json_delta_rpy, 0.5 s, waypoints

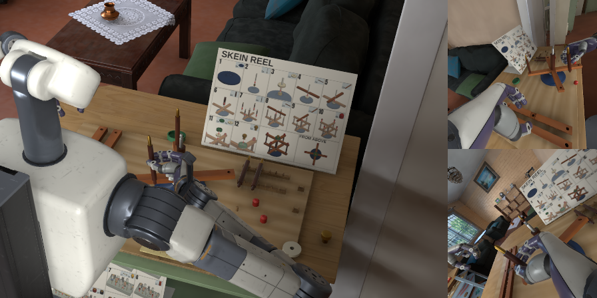R 411 -27 895, 9 97 -21, 99 -11 -12, 9, tips 15 35 124, 23 58 125, 6 58 125, -10 42 56, -22 41 51. L 457 251 932, -22 -27 -94, -78 62 0, 35, tips 15 -22 124, 24 -72 125, 6 -72 126, -10 -40 66, -21 -39 60. Base. Camera -631 -614 1928, 72 28 -64, 40 -92 6

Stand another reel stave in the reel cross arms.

{"right": {"position": {"x": 9.0, "y": 70.9, "z": -13.5}, "rotation": {"roll": 10.9, "pitch": -7.9, "yaw": -2.2}, "grip": 0.00, "thumb": {"thumb_x": 1.4, "thumb_y": 14.7, "thumb_z": -4.8}, "index": {"index_x": -1.0, "index_y": -8.3, "index_z": -2.9}, "middle": {"middle_x": -0.1, "middle_y": -6.7, "middle_z": -2.8}, "ring": {"ring_x": -0.1, "ring_y": 0.2, "ring_z": -0.1}, "little": {"little_x": 0.7, "little_y": -0.8, "little_z": 0.5}}, "left": {"position": {"x": 0.0, "y": 0.2, "z": -0.3}, "grip": 0.37, "thumb": {"thumb_x": 0.0, "thumb_y": -0.1, "thumb_z": 0.0}, "index": {"index_x": 0.0, "index_y": 0.2, "index_z": 0.0}, "middle": {"middle_x": 0.0, "middle_y": 0.2, "middle_z": -0.1}, "ring": {"ring_x": -0.1, "ring_y": 0.0, "ring_z": -0.6}, "little": {"little_x": 0.2, "little_y": 0.0, "little_z": 0.1}}, "base": {"forward": 0.0, "left": 0.1, "turn_left": 0.0}}
